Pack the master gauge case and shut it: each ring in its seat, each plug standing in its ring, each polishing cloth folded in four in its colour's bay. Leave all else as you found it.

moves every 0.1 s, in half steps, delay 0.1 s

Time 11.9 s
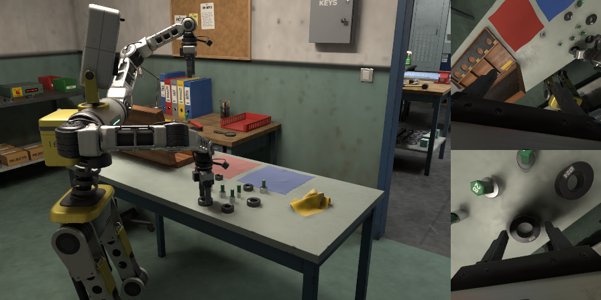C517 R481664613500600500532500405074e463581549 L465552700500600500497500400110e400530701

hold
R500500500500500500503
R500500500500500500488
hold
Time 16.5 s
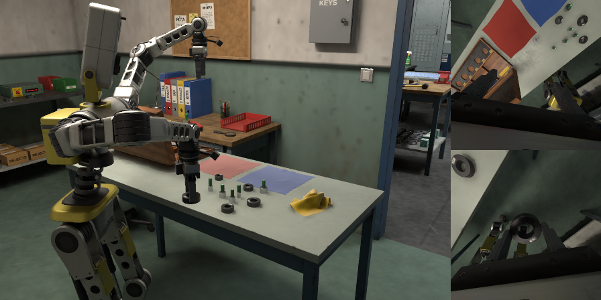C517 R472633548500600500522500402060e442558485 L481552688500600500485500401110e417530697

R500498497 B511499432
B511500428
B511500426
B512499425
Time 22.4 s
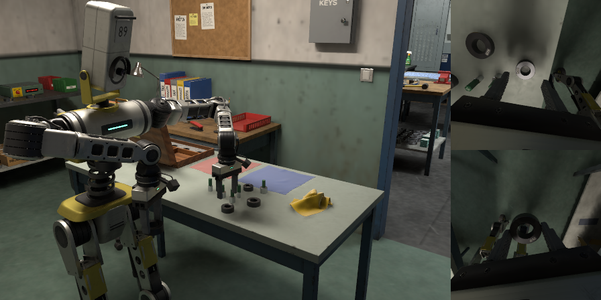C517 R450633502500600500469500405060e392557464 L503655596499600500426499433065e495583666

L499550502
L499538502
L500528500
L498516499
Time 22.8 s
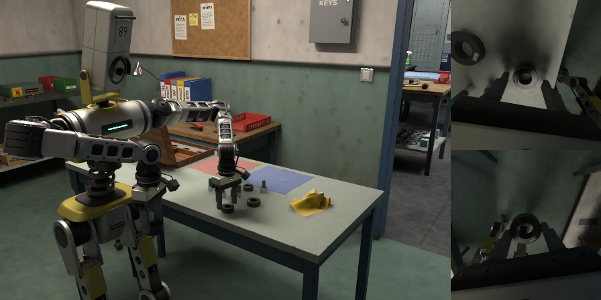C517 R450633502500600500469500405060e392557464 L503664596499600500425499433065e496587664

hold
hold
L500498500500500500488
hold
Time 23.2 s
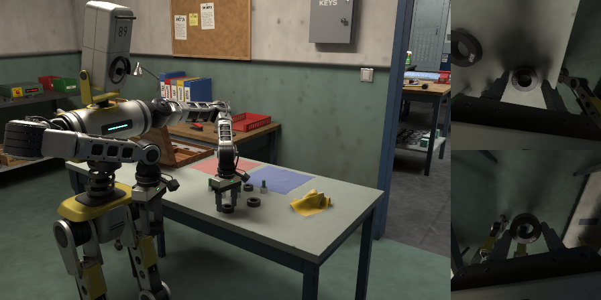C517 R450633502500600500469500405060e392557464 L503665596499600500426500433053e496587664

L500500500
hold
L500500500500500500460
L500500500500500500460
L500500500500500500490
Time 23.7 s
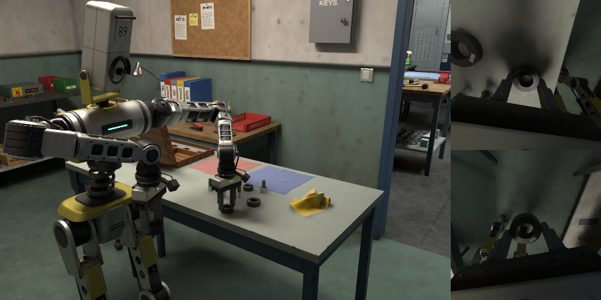C517 R450633502500600500469500405060e392557464 L503665596499600500425499433048e496587664

L500500500500500500490
L500500500500500500490
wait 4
R510498504 L500482500
R522500505500502500500 L501460498
R532498509 L501442498
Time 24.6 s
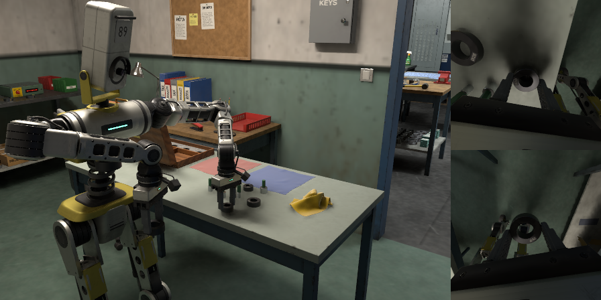C517 R452633503500600500469500405060e393557464 L503662596499600500426499433048e496586664

R539498510500502500500 L498432499
R543496511500502500500 L501424493
R543496511500504500500 L502424486500502500500
R545496509 L505428470
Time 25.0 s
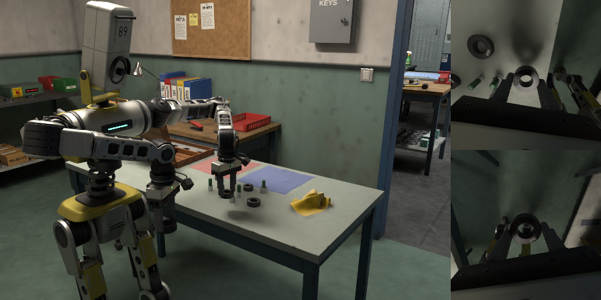C517 R462633505499600500467500406060e403558469 L503645594499600500425499434048e495582666

R546496508498502499500 L509434455501504498500e531504461
R546496508500504497500 L513448442501504498500
R545498509 L512462434498504499500
R539500510500502500500 L514474435498504499500
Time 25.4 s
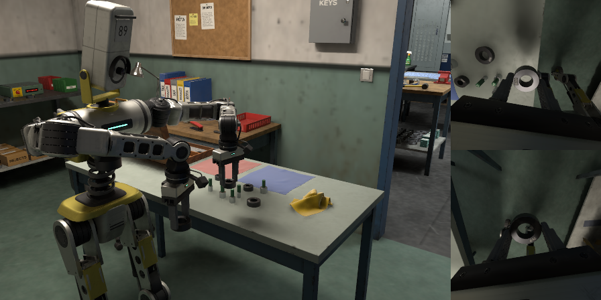C517 R472633507500600500465500406060e411560473 L505633582500600500423500436048e503585654

R535498509500502500500 L517480441500504500500
R526498507 L512486455500504500500
R517498504500502500500 L506490468
R509496502 L503496484
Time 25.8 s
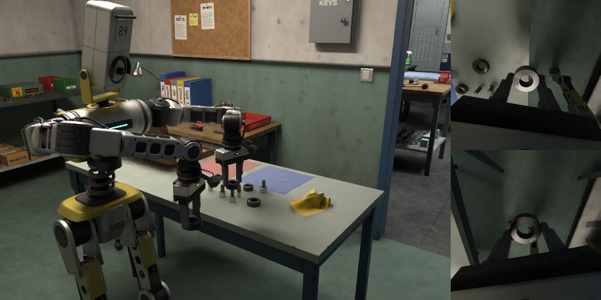C517 R478633509500600500463500407060e415561477 L508630572500600500422500438048e508587643

L501498496
R500498500
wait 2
B505500500
B513500500
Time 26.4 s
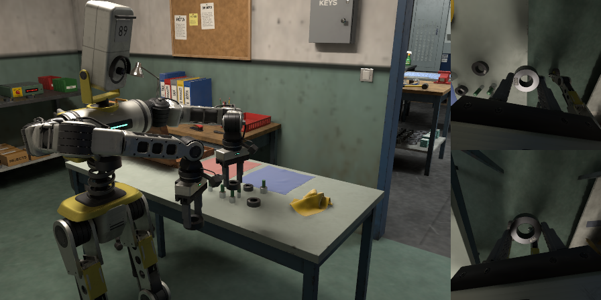C517 R478633509500600500463500407060e416561476 L508630572500600500422500438048e508587642

B522500500
B531500500
B539500500
B547500500
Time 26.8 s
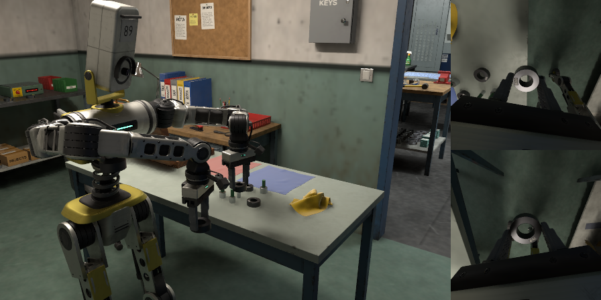C517 R485632503500600500463500407060e423561471 L515630566500600500422500438048e515587637

B553500500
B558500500
B562500500
B566500501
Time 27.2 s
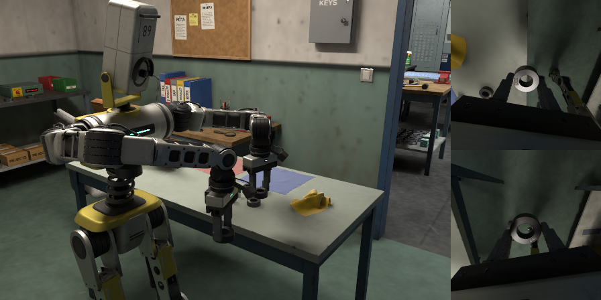C517 R503633489500600500463500407060e440561457 L533630551500600500422500438048e532587623

B568500501
B568500500
B567500500
B566500500
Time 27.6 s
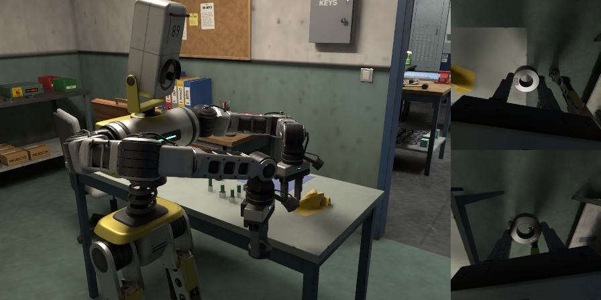C517 R528633467500600500463500407060e469561433 L558630530500600500422500438048e561587599

B563500500
B559500500
B553500500
B547500500
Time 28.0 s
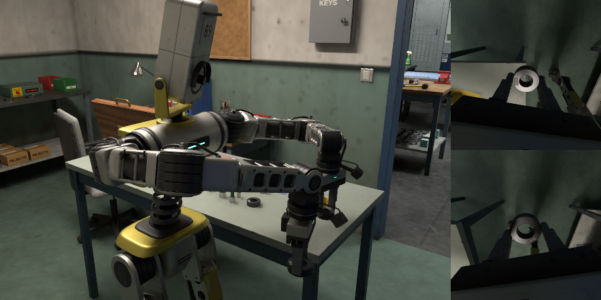C517 R550633450500600500463500407060e489561416 L580630513500600500422500438048e581587582

B540500500
B532500500
B523500500
B514500500
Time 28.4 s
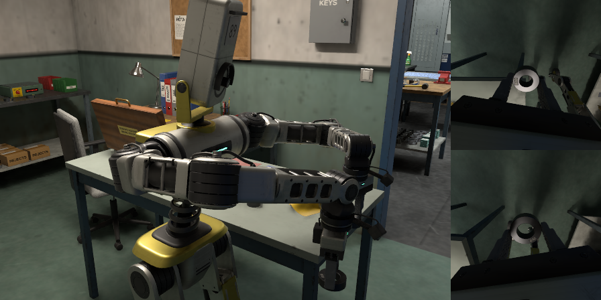C517 R561633440500600500463500407060e499561408 L591630503500600500422500438048e591587574

hold
B501500500
B501500500
B503500500
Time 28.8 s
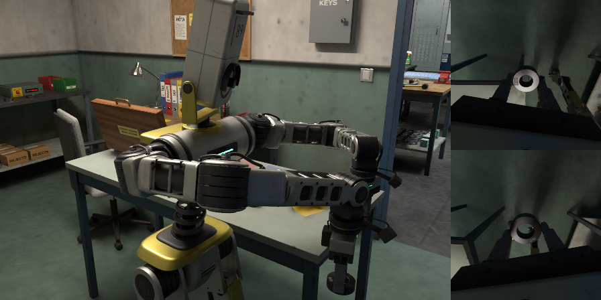C517 R564632438500600500463500407060e502561406 L594630501500600500422500438048e593587572

B504500500
B504500500
B505500500
B506500500
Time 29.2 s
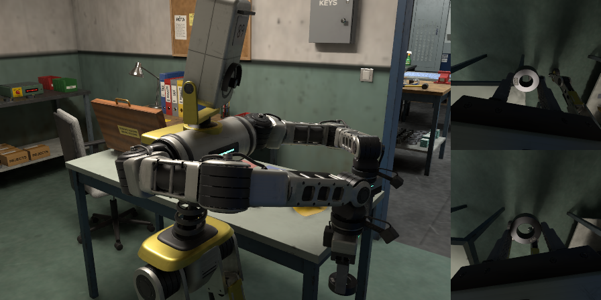C517 R565633437500600500463500407060e503561405 L595630500500600500422500438048e595587571

B507500500
B507500500
B508500500
B509500500
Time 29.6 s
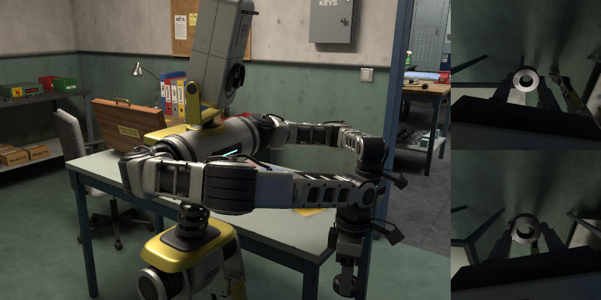C517 R567633435500600500463500407060e505561403 L597630498500600500422500438048e597587569

B509500500
B509500500
B510500500
B510500500
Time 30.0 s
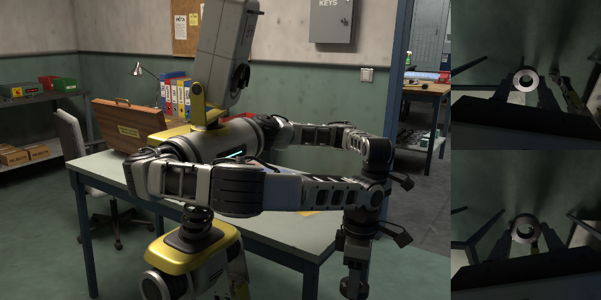C517 R571633432500600500463500407060e509561400 L601630495500600500422500438048e601587566

B510500500
B511500500
B511500500
B511500500
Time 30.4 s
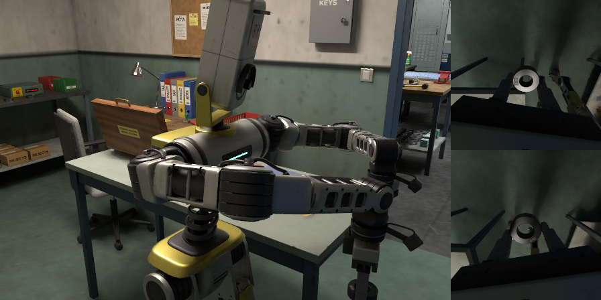C517 R574633429500600500463500407060e512561397 L604630492500600500422500438048e604587563

B510500500
B510500500
B510500500
B510500500
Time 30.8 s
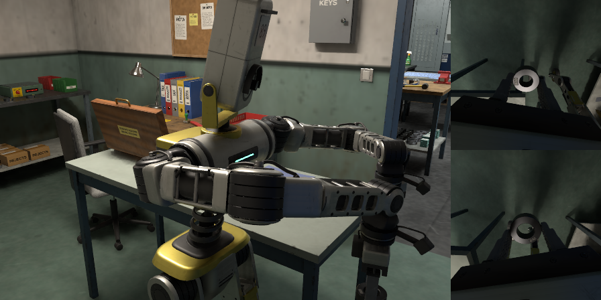C517 R578633426500600500463500407060e516561394 L608630489500600500422500438048e608587560

B509500500
B509500500
B508500500
B508500500
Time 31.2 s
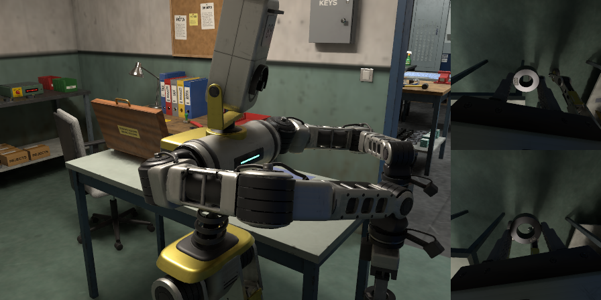C517 R581633424500600500463500407060e519561391 L611630487500600500422500438048e611587558

B507500500
B506500500
B505500500
B505500500
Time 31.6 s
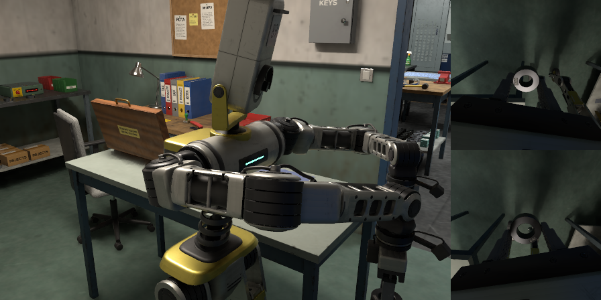C517 R583633422500600500463500407060e521561390 L613630485500600500422500438048e613587556

B504500500
B503500500
B502500500
hold
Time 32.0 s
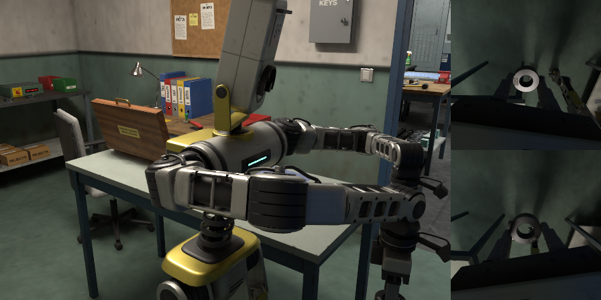C517 R584633421500600500463500407060e522561389 L614630484500600500422500438048e614587555

hold
hold
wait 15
B500500497
B500500489
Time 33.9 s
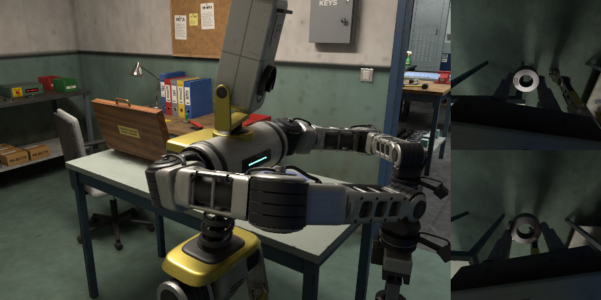C517 R584633421500600500463500407060e522561389 L614630484500600500422500438048e614587555

B500500476
R498498499 L498498499 B500500462
B500500450
R497498497 L500498497 B500500441
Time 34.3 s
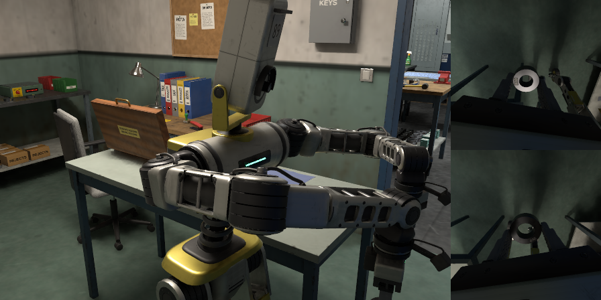C517 R576633412500600500453500412060e510561387 L612630471500600500415500447048e620587542

B500500434
L498498499 B500500429
B500500426
B500500427
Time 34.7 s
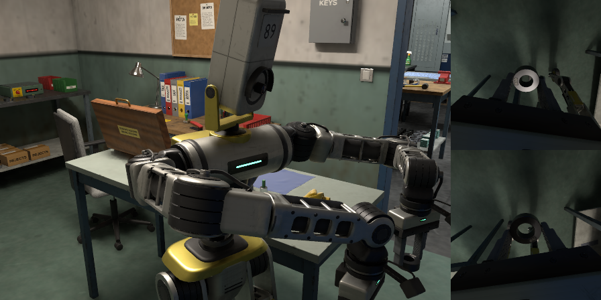C517 R556633397500600500435500424060e487561387 L605630447500600500406500466048e627587515

B500500431
B500500437
B500500445
B500500455
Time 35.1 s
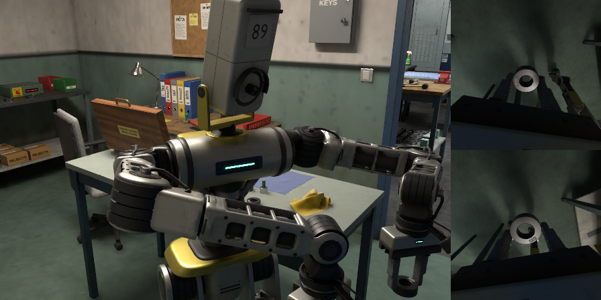C517 R536633388500600500422500438060e466561392 L593630427500600500401500485048e629587489

R502498501 B500500467
L502498501 B500500481
L503498503
R503498503 B502500503
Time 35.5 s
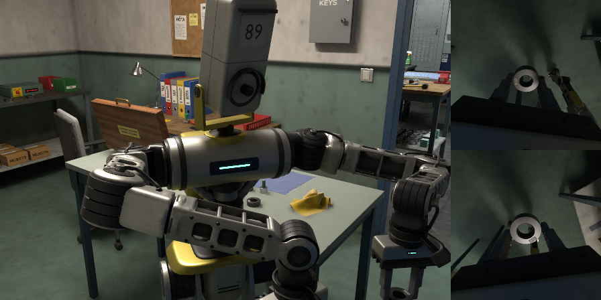C517 R529633386500600500418500443060e459561394 L589630421500600500400500492048e628587481

B505500509
R501498498 B508500513
L500500500 B510500518
B513500523
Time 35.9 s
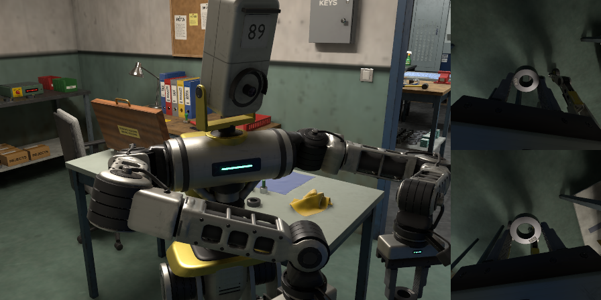C517 R534633384500600500420500440060e464561390 L593630422500600500401500488048e629587483

L500498503 B516501528
B518501532
R502498501 B521501537
B524501542
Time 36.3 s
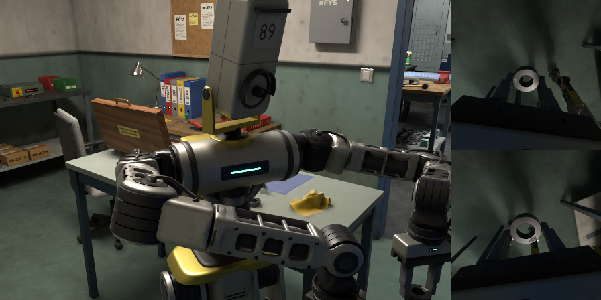C517 R548633381500600500426500432060e478561379 L602630425500600500402500478048e633587489

B526501546
B528501550
B530501554
B533502558
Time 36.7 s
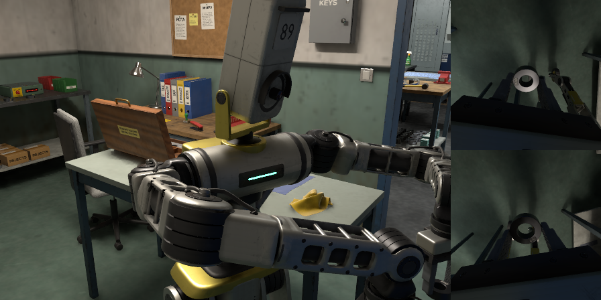C517 R569633378500600500437500422060e500561366 L616630429500600500407500463048e636587498

L502500501 B535502561
B537502565
R502498501 B538502568
B540503571
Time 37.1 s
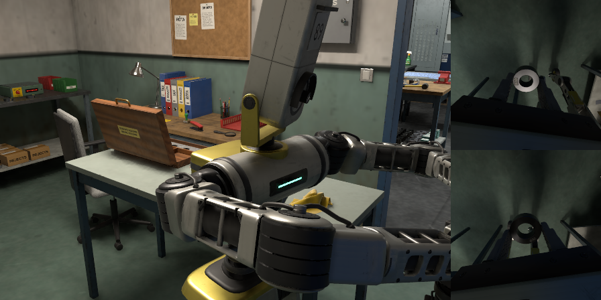C517 R597633379500600500454500411060e531561353 L633630439500600500416500446048e639587510

B541503574
B543503576
B544503578
B545503580
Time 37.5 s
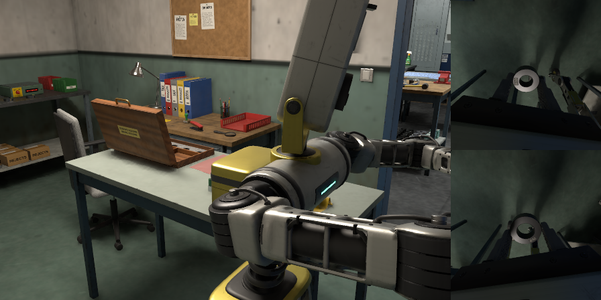C517 R628633388500600500476500403060e571561347 L649630454500600500431500428048e639587524

B546503582
B547504583
B548504584
B548504585
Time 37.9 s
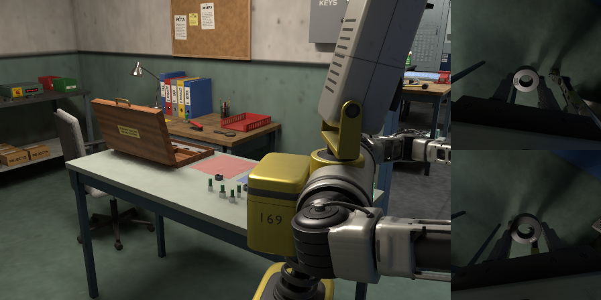C517 R660633405500600500501500400060e614561351 L663630474500600500451500413048e636587540

L499498502 B548504585
B548504585
B548503585
B547503585
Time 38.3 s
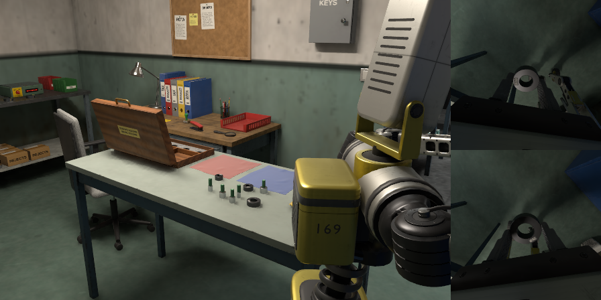C517 R686633430500600500527500404060e656561367 L672630498500600500476500403048e628587554

B547504584
B547504583
B546504581
B545503580
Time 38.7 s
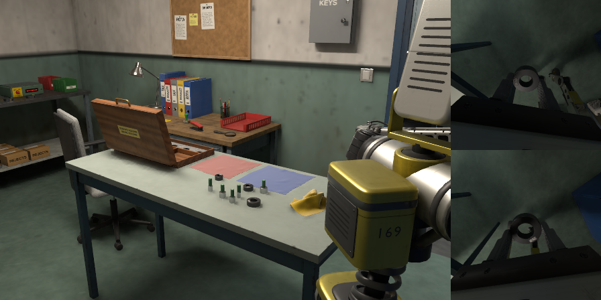C517 R705633461499600500551500414060e692561392 L674630523500600500501500400048e617587566

B544503578
B542503576
B541503573
B540502571
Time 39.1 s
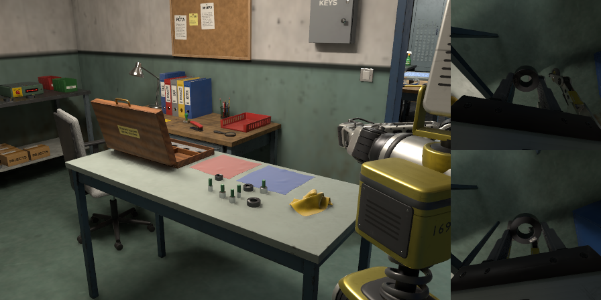C517 R715633492500600500570500428060e718561422 L670630545500600500525500403048e604587574

B538502568
B536502564
L500498500 B535502561
B533502558
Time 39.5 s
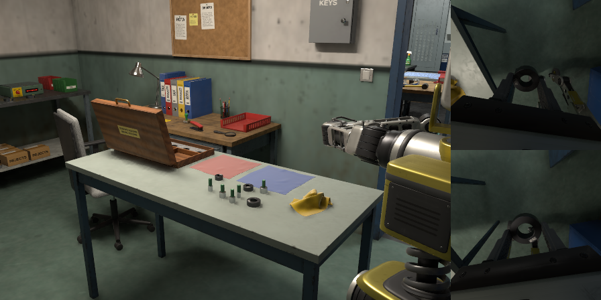C517 R717633520500600500582500443060e735561452 L662630563500600500543500410048e593587578

B530502554
B528501549
B526501545
R501498498 B523501541
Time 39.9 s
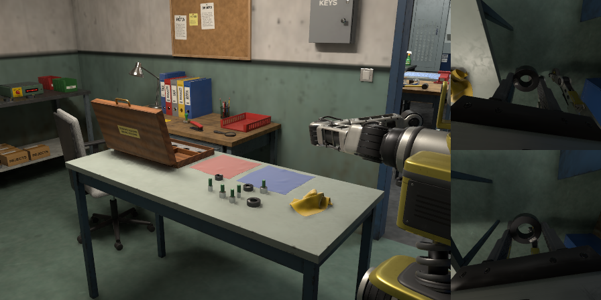C517 R715633539500600500590500455060e741561472 L655630574500600500555500417048e585587580

B520501537
B518500532
B515500527
R501498498 L501498498 B513500522
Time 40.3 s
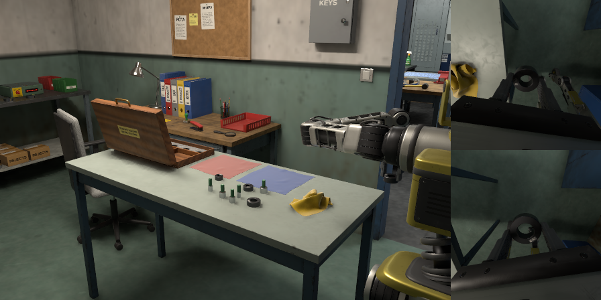C517 R712633555500600500594500466060e746561494 L648630583500600500565500424048e577587580

L501498498 B510500518
B507500513
B504500507
hold
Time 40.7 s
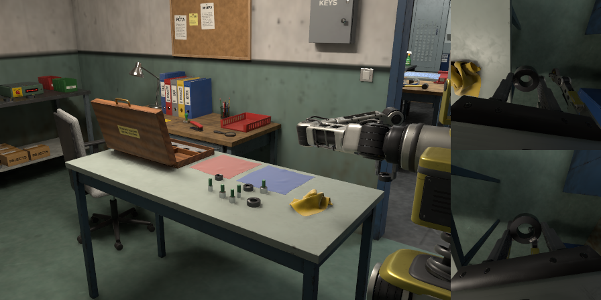C517 R710633561500600500595500470060e747561501 L646630586500600500568500427048e575587580

R501498498
hold
hold
hold
B502500500
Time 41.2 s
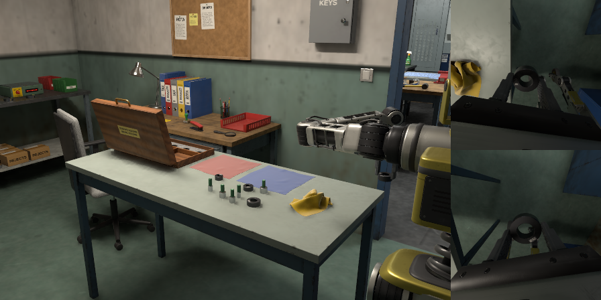C517 R711633561500600500595500470060e747561501 L646630586500600500568500427048e575587580

B508500499
B516500498
B524500498
B532500497
